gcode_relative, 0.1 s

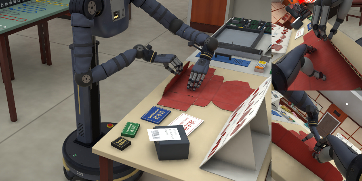R 465 15 874, 57 16 -80, 77 22 59, 10, tips 16 34 124, 21 58 124, 4 60 125, -12 58 122, -28 60 109. L 543 47 815, -13 -5 -99, -4 100 -5, 96, tips 17 11 122, 21 -104 125, 5 -106 124, -13 -107 122, -28 -104 102. Base. Camera 1098 -1535 1624, -44 77 -46, 87 50 1

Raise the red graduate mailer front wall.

T1 G91 G1 X0.1 Y0.5 Z-0.2 A0.0 B0.0 C0.0 S15.0
T1 M100 (thumb) 0.0 -5.0 1.3
T1 M100 (index) 0.0 0.9 1.2
T1 M100 (middle) 0.0 1.5 0.8
T1 M100 (ring) 0.0 5.2 0.0
T1 M100 (little) -0.1 3.5 0.0
